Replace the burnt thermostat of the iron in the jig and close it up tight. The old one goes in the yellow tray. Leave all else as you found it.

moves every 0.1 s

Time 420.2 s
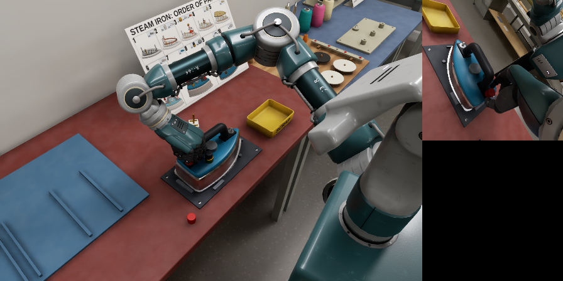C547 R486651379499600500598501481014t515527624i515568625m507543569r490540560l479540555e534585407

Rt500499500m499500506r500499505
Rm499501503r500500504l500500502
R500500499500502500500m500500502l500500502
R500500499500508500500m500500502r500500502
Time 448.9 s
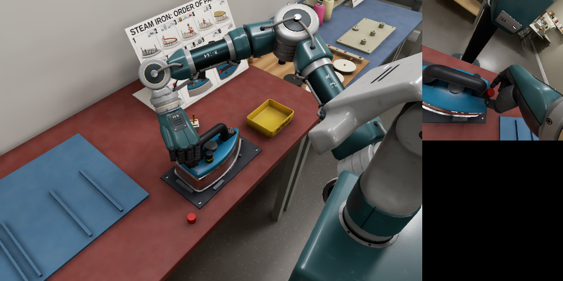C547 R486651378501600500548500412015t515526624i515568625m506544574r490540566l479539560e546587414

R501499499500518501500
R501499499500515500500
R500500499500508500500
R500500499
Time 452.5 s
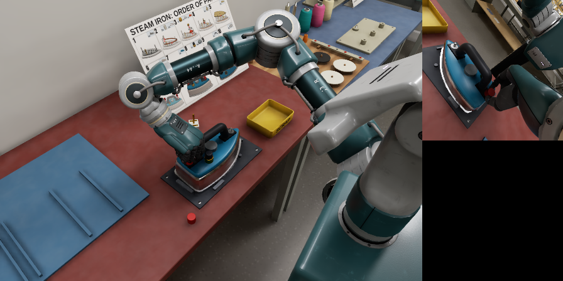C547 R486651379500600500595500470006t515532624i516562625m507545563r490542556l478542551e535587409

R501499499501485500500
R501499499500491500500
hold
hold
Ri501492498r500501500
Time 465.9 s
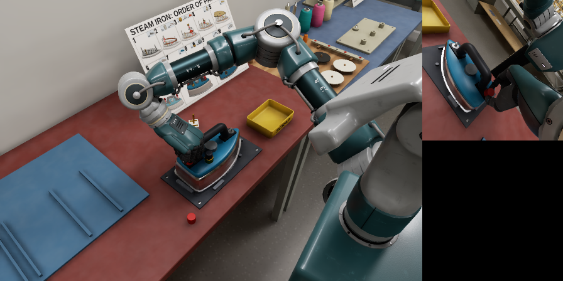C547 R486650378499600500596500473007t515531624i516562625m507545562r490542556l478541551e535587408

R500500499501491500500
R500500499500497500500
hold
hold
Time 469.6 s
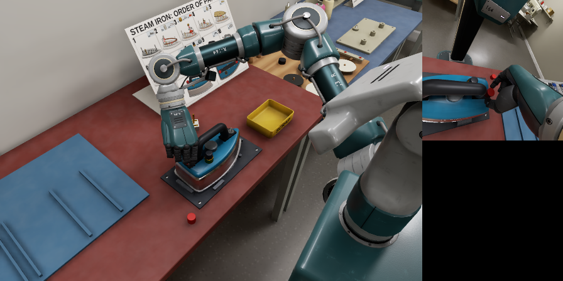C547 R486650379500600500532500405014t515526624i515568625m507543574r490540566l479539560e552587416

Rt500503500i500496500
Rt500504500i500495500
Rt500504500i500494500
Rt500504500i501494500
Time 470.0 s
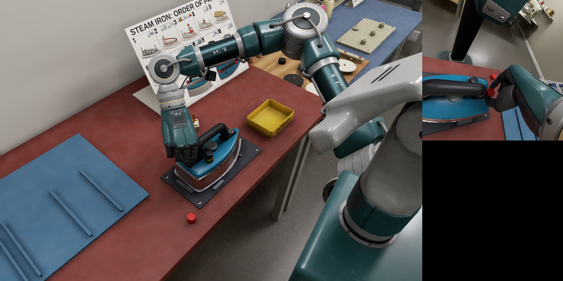C547 R486650379500600500532500405008t515530624i515563626m507543574r490540566l479539560e552587416

Rt500504500i501494500
Rt500501500i500497499
Rt501505498i501493497m500500499r500500499l500500499
Rt501510497i502489496m500500497r500500497l500500497
Rt501511497i502488496
Rm500500497r500500497l501500497
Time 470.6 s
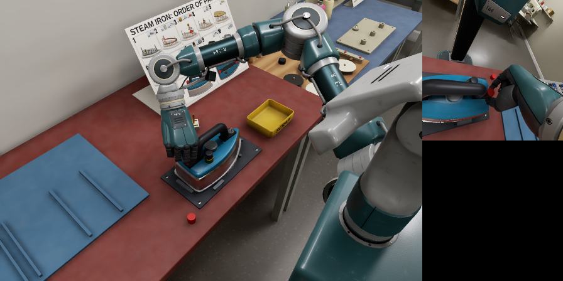C547 R486650379500600500532500405006t515531624i516561625m507543571r490540563l479539557e552587416

Rm500500497r500500497
Rm500500497r500500497l500500498
R500499499500498500500m500500497r500500497l500500498
R500500499500491500500
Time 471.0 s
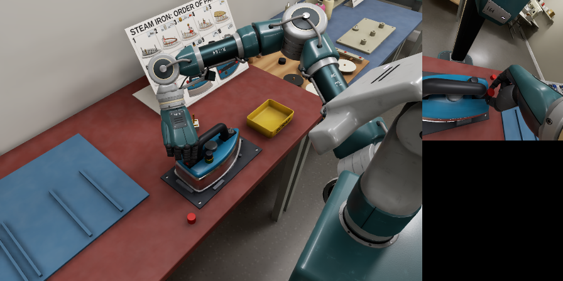C547 R486650379500600500535500406006t515532624i515561625m507544568r490540560l479539554e551587416

R500500499501485500500m500500497r500501497l500501498
R500500499501483500500e486498494
R500500499500483500500m500500497l500501498
R500500499500483500500
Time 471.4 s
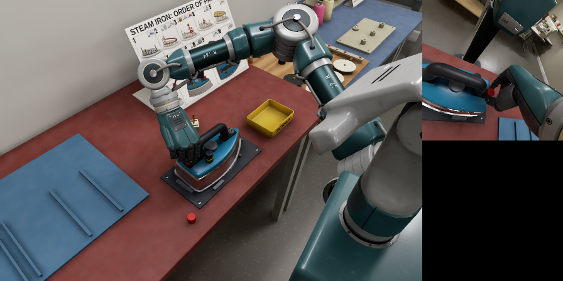C547 R486651379500600500557500418006t515532624i515561625m507544564r490541558l479541552e546587414

R500500499500482500500m500501498r500501499l500501499
R500500499500482500500
R500500498501483500500
R500500498501483500500r499501499
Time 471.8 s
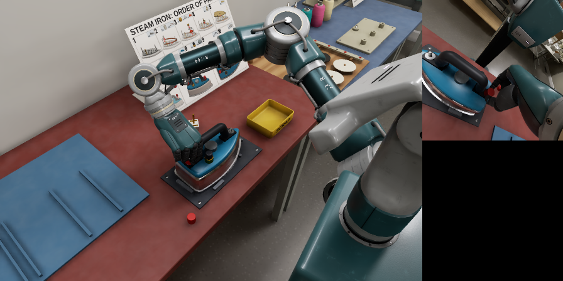C547 R486651378500600500576500436006t516532624i515561625m507545563r490542557l478541551e541587412

R500500498500483500500
R500500499500483500500
R500499499501483500500
R500499499501482500500
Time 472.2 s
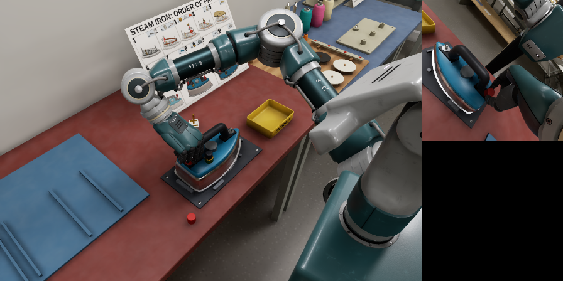C547 R486650378500600500590500457006t516532624i515561625m507545563r490542556l478541551e537587410

R500500499500482500500e492497494
R500499499500483500500
R500499499501485500500
R500500499501491500500
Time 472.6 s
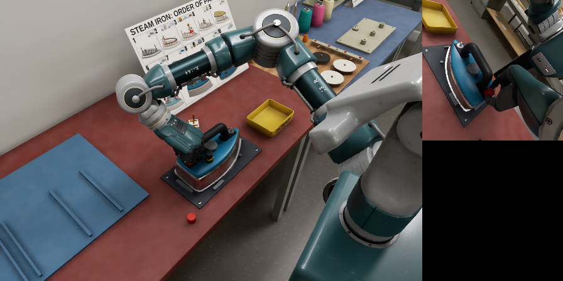C547 R486650378500600500598500480006t516532624i515562625m507545563r490542556l478541551e534586408

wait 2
Rt499506498i501492498
Rt500501500i500498500
Rt500499500i500501500
Rt500498500i500501500
Rt500498500i500501500
Rt500497500i500502500
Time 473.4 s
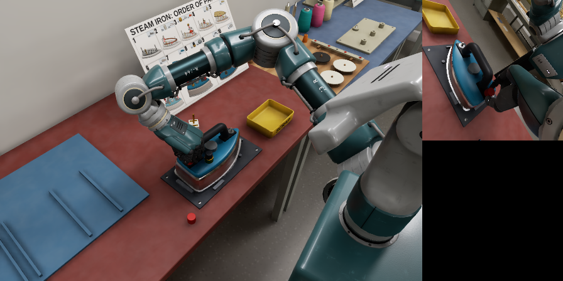C547 R486651379500600501598500481010t515530624i515564626m507545563r490542556l478541551e533586407

Rt500497500i500504499
Ri500503499
Rt500498500m500499505r500498503l500499503
Rm500499506r500498506
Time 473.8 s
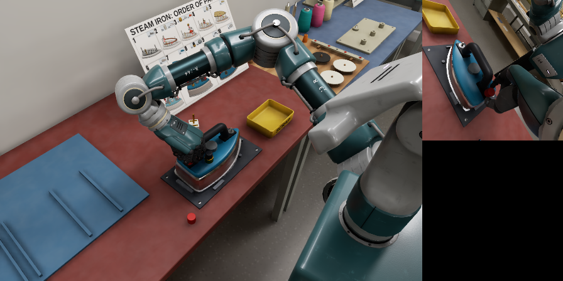C547 R486651379500600501598500481014t515527624i515568625m507544566r490541558l478541553e534586407

R500499498m499500506r500500505l501497504
Rm499500503r500500503l501499504
R500499499500502500500m500500502r500500502l501499504
R501500499500509500500m500500502r500500502l500501503
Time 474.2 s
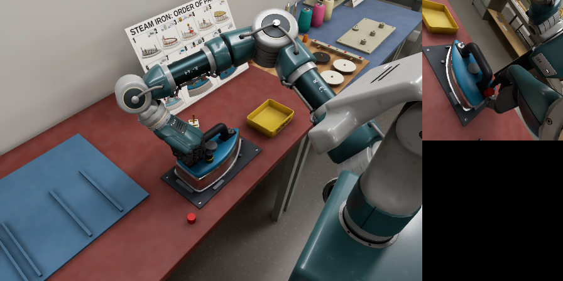C547 R486650379500600501598500478014t515526624i515568625m506543570r490540563l479539558e534586407

R501500499500515500500m500500502r500500502l500500502
R500500499500517500500m500500502r500500502
R500499498500517500500m500500502r500500502
R500499498500518500500m500500502
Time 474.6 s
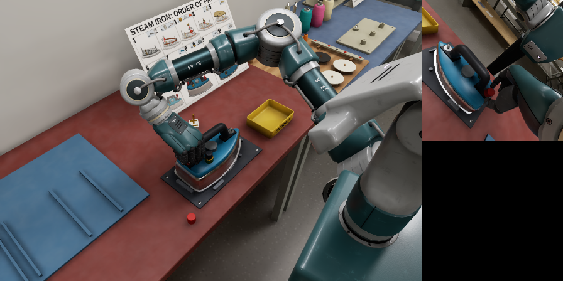C547 R486650378500600501589500454014t515526624i515568625m506543573r490540566l479539559e536587409

R501499498500518500500m500500502
R501500499500517501500
R501501499500517501500
R500500499500517500500
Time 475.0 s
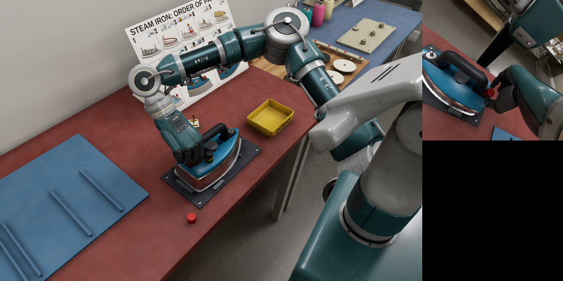C547 R486651378500600501573501432014t515526624i515568625m507543574r490540566l479539559e541587412

R500499499500517500500e510499504
R500499498500517500500
R501499498500517500500
R501499498500517500500
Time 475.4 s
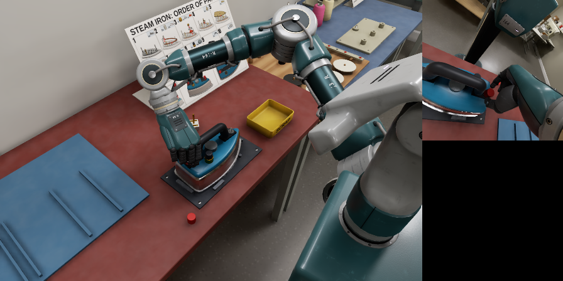C547 R486650378500600501554500416014t515526624i515568625m507543574r490540566l479539559e545587414

R500500499500517500500
R500500499500517501500
R501500499500515501500
R501500499500509500500
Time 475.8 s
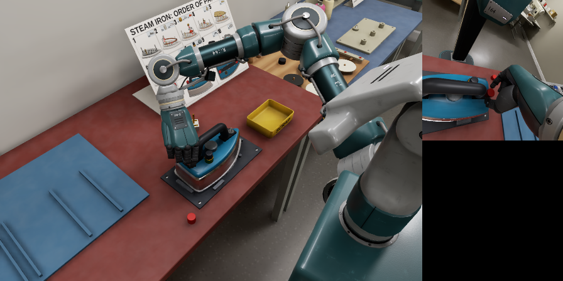C547 R486651378500600501533501406014t515526624i515568625m507543574r490540566l479539559e551587416

hold
hold
Rt500503500i500497500
Rt500504500i500496500
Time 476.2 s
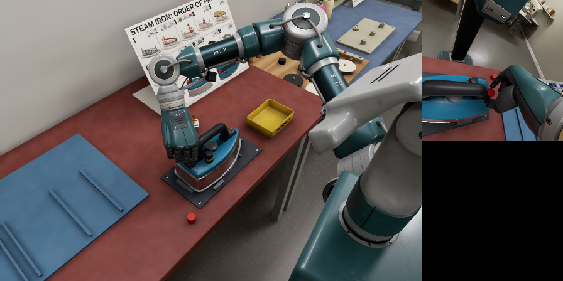C547 R486651378500600501532500405012t515528624i515567625m507543574r490540566l479539559e552587416

hold
Rt500504500i500496500
Rt500499500i500496500
Rt500498500i500496500
Rt500501500i500499500
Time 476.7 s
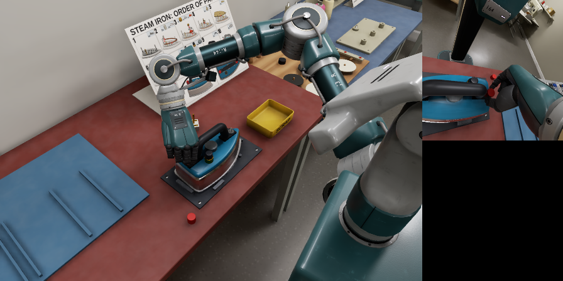C547 R486651378500600501532500405010t515528624i515562625m507543574r490540566l479539559e552587416

Rt501506499i501496499m500500499r500500499
Rt501511498i501492498m500500497r500500497l500500498
Ri501491497l501500497
Rt501510497i502490497m500500497r500500497
Rt501511497i502490497m500500497r500500497l501501497
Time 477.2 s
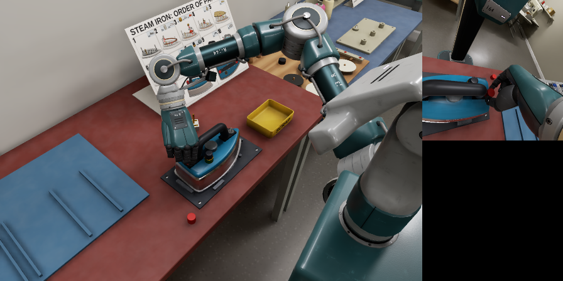C547 R486651378500600501532500405007t515531624i516561625m507543571r490540563l479539557e552587416

Rm500500497
Ri501490497m500500497r500500497l500500498
R501499498500498500500m500500497l500500498
R500499498500491500500i501489497m500500497r500501497l500500498
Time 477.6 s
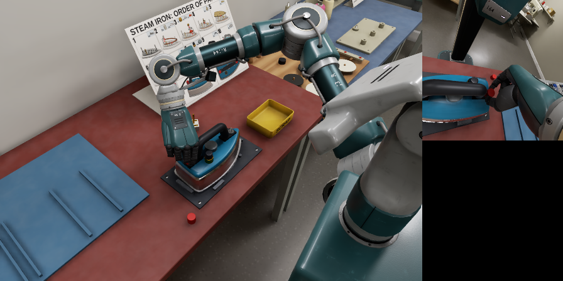C547 R486651378500600501533500406007t515531624i516561625m507544567r490540559l479540554e552587416

R500499499500485500500t501512497m500500497l500501498e487499495
R500499499500483500500
R500499498500483500500m500501498r500501498l500501499
R501500498500483500500
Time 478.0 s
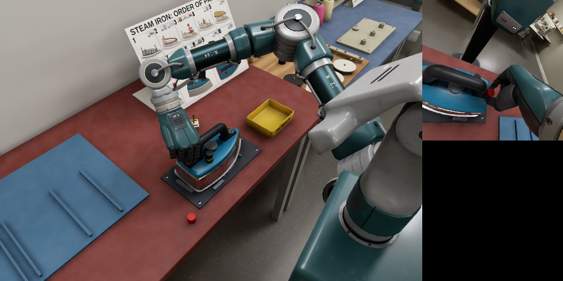C547 R486651378500600500554500416006t516531624i515561626m507544564r490541557l479541552e546587414

R501500498500483500500
R501499499500482500500
R501500499501482500500
R500500498501483500500
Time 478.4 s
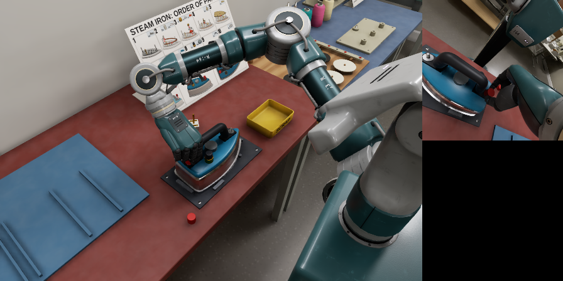C547 R486651378500600500575500433007t516531624i515561626m507545563r490542556l478541551e541587412

R500499498500483500500
R500500499500483500500
R500500499500483500500
R500499499501483500500e491497493
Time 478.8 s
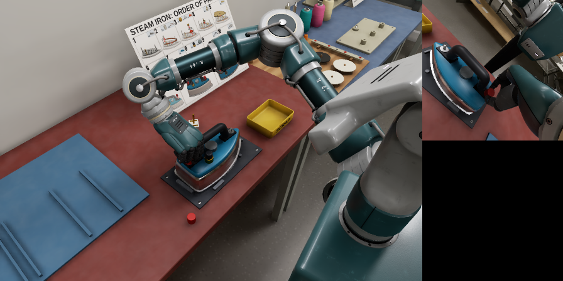C547 R486651378500600500589500455007t516531624i515561626m507545563r490542556l478541551e537588410

R500499499501483500500
R500499498501483500500
R500500499500485500500t498510497i502489496r500501499l500501499
R500500499500491500500
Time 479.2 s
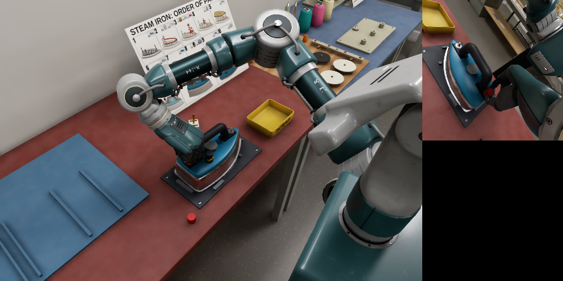C547 R486651379500600500597500478006t516532624i515561626m507545563r490542556l478541551e534587408

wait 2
Rt499507498i501492498
R500499498t500502500i500498500
Rt500499500i500501500
Rt500498500i500501500
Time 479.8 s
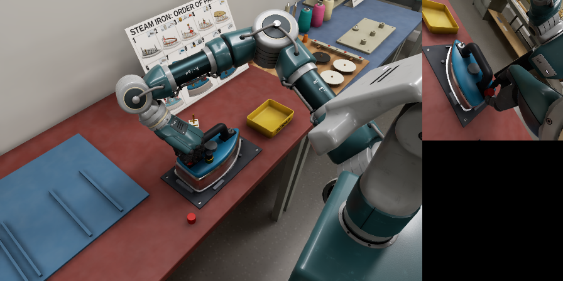C547 R486650378500600500598500480009t516530624i515563626m507545563r490543555l478542550e534587408

Rt500498500i500501500
Rt500497500i500502500
Rt500496500i500504500m500500502r500499502l500499501
Rm500499505r500499504l501498505
Rm500499504r500497505l500499504
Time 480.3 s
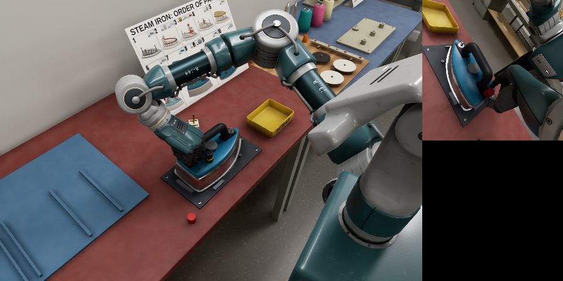C547 R486650378500600500598500480015t515526624i515567626m507544567r490541559l478540553e534587408

Rm499499507r500499506l500500504
Rl500499504
Rm500500505r500500504
R501500499500502500500l501499503
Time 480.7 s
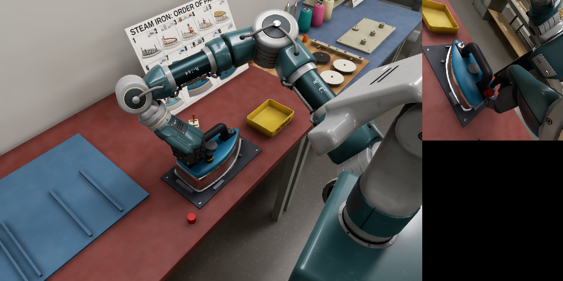C547 R486650378500600500598500480015t515526624i515568626m506543573r490540564l478539558e534587408

R501500499500508500500r500500502
R500500499500514500500
R500500499500517500500
R500500499500518500500
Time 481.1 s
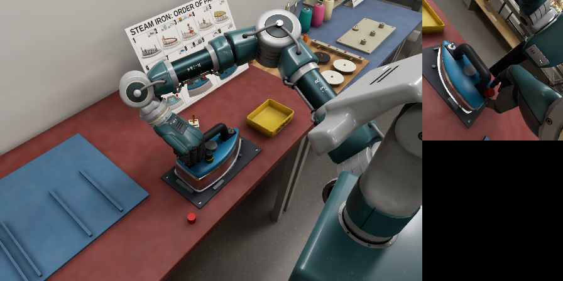C547 R486651379500600500592500460015t515526624i515568626m507543574r490540566l479539559e536587409

R500499499500518500500
R500499498500517500500
R500499498500517500500e509498504
R501500499500517500500
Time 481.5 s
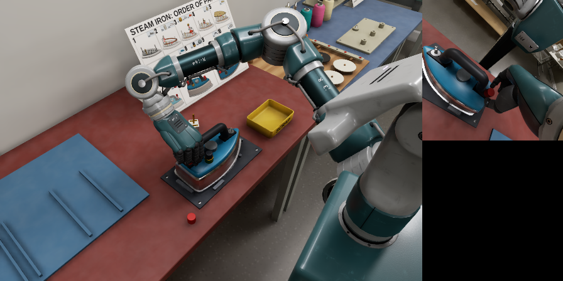C547 R486651378500600500578500437015t515526624i515568626m507543574r490540566l479539559e539587411

R501500499500517500500
R500500499500517500500
R500499498500517500500
R500499498500517500500
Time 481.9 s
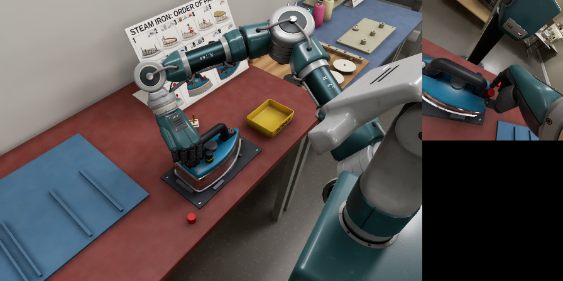C547 R486651378501600500559500419015t515526624i515568626m507543574r490540566l479539559e544587413

R501499499500517501500
R501500499500517501500
R501500499500517500500
R500499498500515500500
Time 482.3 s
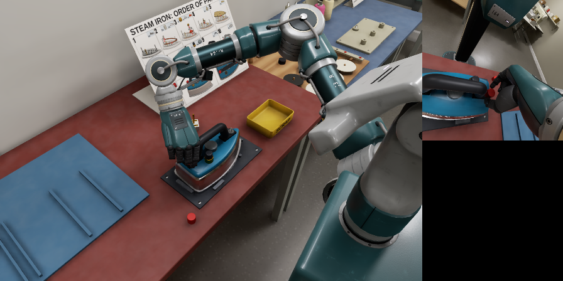C547 R486651379500600500537500407015t515526624i515568626m507543574r490540566l479539559e550587416

R500499498500509500500
hold
R500500499
hold
Rt500504500i500494500
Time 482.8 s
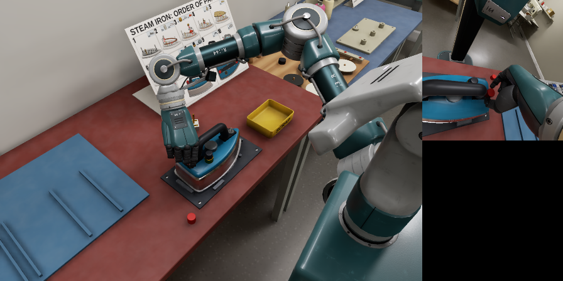C547 R486651378500600500532500405015t515526624i515568626m507543574r490540566l479539559e552587416

Rt500505500i500493500
Rt499505500i500493500
Rt499500500i501493500
Rt500503499i501495498
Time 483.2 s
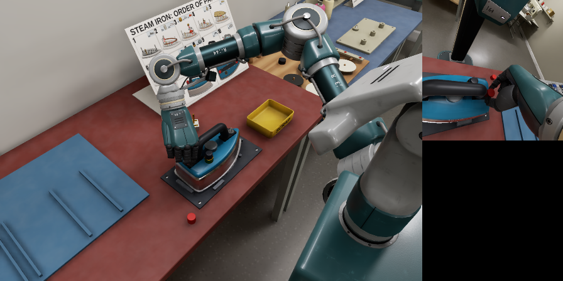C547 R486651378500600500532500405009t515528625i516561627m507543574r490540566l479539559e552587416

Rt501508498i501492497m500500499r500500499l500500499
Rt501513497i501489496m500500497r500500497l500500497
Ri502488496
Rm500500497r500500497l501500497
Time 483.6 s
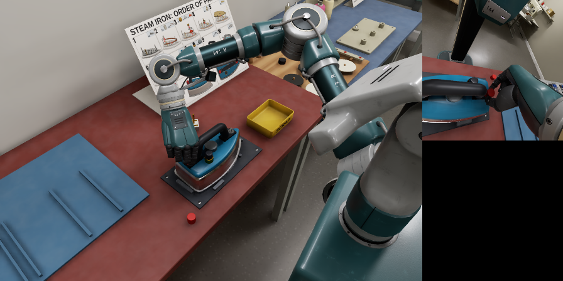C547 R486651378500600500532500405007t515530624i516561626m507543571r490540563l479539557e552587416

Rm500500497r500500497
Rm500500497l501501498
Rm500500497r500500497l500500498
R500499499500498500500
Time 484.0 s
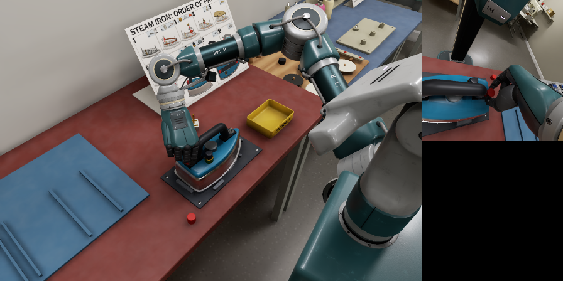C547 R486651378500600500533500405007t515530625i516561626m507544567r491540560l479540554e552587416

R500500499500491500500m500500497r500501497l500500498
R500500498500485500500e487498495
R500500498500483500500t502511497m500500497
R501500498501483500500m500501498r499501499l500501499
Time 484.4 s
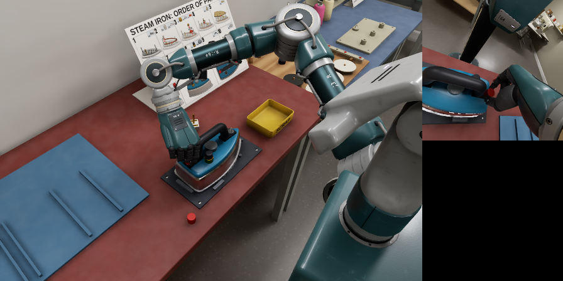C547 R486651378500600500552500415007t517530625i516561626m507544564r491541557l479540552e547587415

R501500499501482500500
R501499499500482500500
R500499499500483500500t499511496m500501499r500501499l500501499
R500499499500483500500
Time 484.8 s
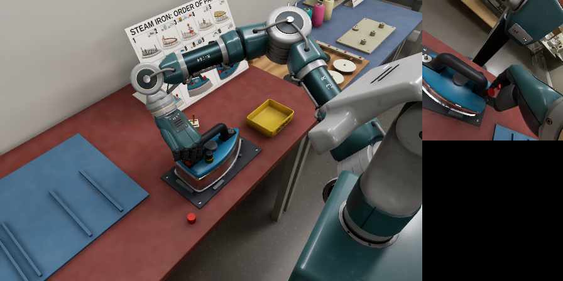C547 R486651378500600500573500431007t517531624i516561626m507545563r490542556l478541551e542587413

R500499499500483500500
R500499499500483500500
R500499499501483500500
R500499499501483500500t498510497r500501500
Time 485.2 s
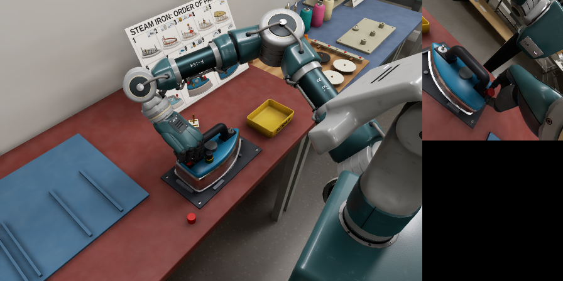C547 R486651378500600500588500452007t517531624i516561626m507545563r490542556l478542551e538588410

R500499499501482500500
R500499499500482500500
R500499498500483500500e492497494
R500499498500485500500
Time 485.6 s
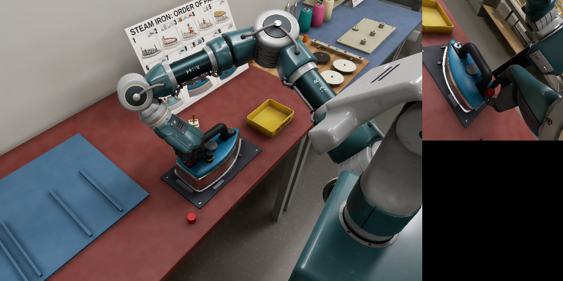C547 R486651378500600500597500476007t516531624i516561626m507545563r490543556l478542551e535587408

R500499498501492500500
hold
R500499499
R500499499500500500500
hold
Rt499506499i501491498
Rt500501500i500498500
Rt500499500i500501500
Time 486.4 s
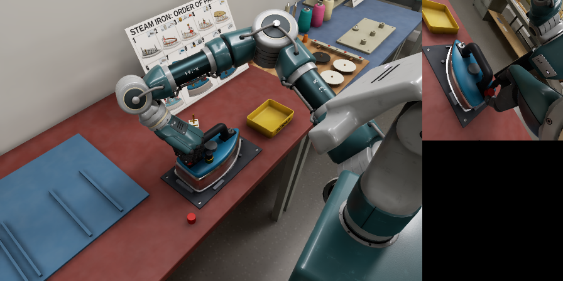C547 R486651379500600500598500481009t516530624i515563626m507545563r490543556l478542551e534587408

Rt500499500
Rt500498499i500501499
Rt500497500i500502500
Ri500503500
Rt500499500
Ri500503499m500499505r500500503l500499501
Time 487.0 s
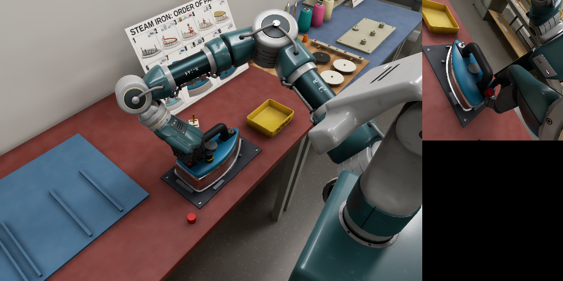C547 R486651379500600500598500481014t516527624i515566626m507545563r490543556l478542551e534587408

Rt499499500m500499506r500498506l501498505
Rm499500506r500499503l500499504
Rm499500506r500498505l500499503
R500500498500502500500m500500502r500499504l500500502
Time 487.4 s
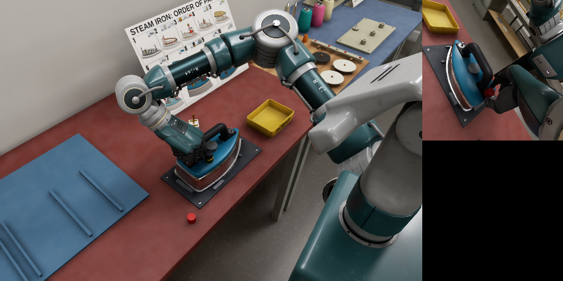C547 R486651379500600500598500481015t516526624i516569625m506544570r490541561l478540555e534587408

R500499498500508500500m500500502r500499504
R500499499500515500500m500500502l500500502
R500499499500517500500r500500502
R500500499500517500500m500500502l500500502
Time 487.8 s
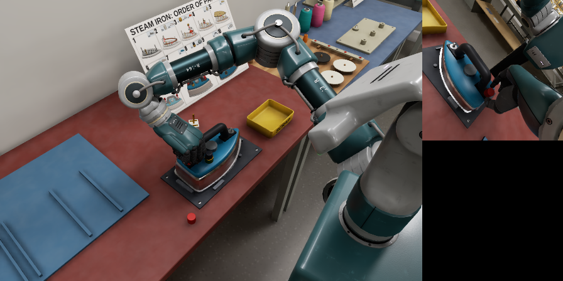C547 R486650378500600500593500463015t515526624i516569625m506544573r490540565l478540557e535587409

R500500499500517500500
R500500498500518500500
R500499498500517501500l501499501
R501499499500517501500
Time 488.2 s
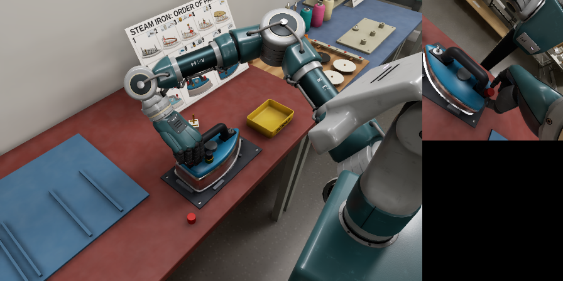C547 R486651378500600500580500440015t515526624i516569625m506544574r490541566l478539559e539588411

R501499499500517500500e510498504
R501499499500517500500
R500499498500517500500
R500500499500517500500
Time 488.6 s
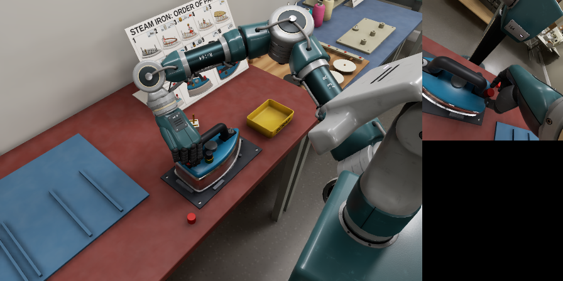C547 R486650378500600500562500422015t515526624i516569625m506544574r490541566l479539559e544587413

R500500499500517500500
R500499499500517500500
R501499499500517500500
R501500498500515500500
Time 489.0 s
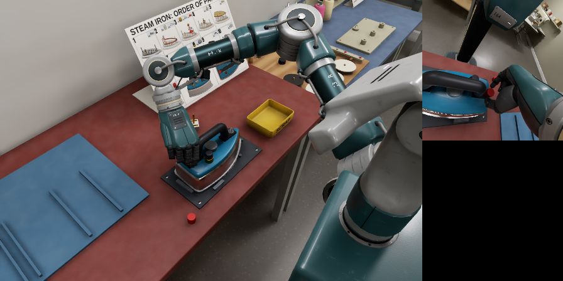C547 R486650379500600500540500408015t515526624i516569625m506544574r490541566l479539559e550587416

R500500498500509500500
R500499499
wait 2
Rt499502500i499498500
Rt499503500i499497500
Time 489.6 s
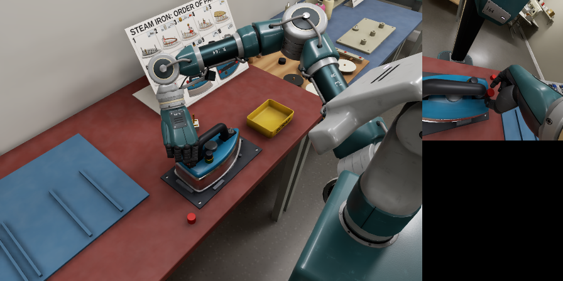C547 R486650379500600500533500405015t515527624i515568625m506544574r490541566l479539559e551587416

Ri500497500
Rt500503500i500496500
Rt500503500i500496500
Rt500498500i500496500
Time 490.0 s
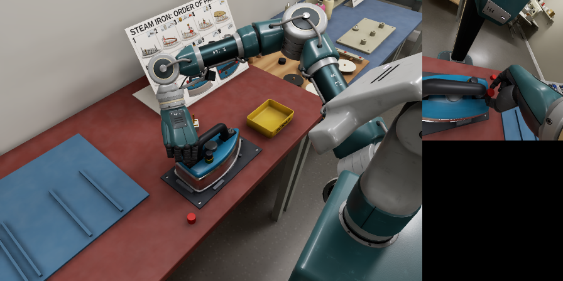C547 R486650379500600500533500406010t515529624i515564625m506544574r490541566l479539559e551587416

Ri500496500
Rt500501500i500499500
Rt501506499i501496499m500499499r500500499l500500499
Rt501510498i501492497m500500497r500500497l500500497
Rt501507499i501494498l501500497
Rt501507499i501493498m500500497r500500497
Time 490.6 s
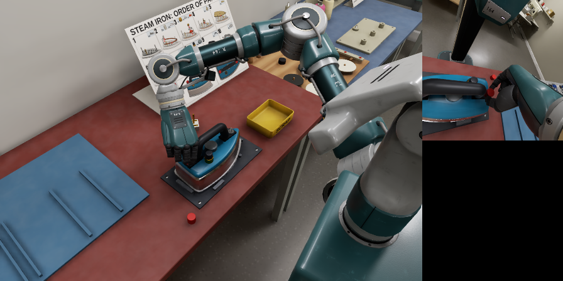C547 R486650378500600500533500406008t515530624i515561625m506544571r490540564l479539557e551587416

Rm500500497r500500497l501501497
Rm500500497
R501500499500498500500t501507498m500500497r500500497l500500498
R501500498500491500500m500500497r500500497l500500498
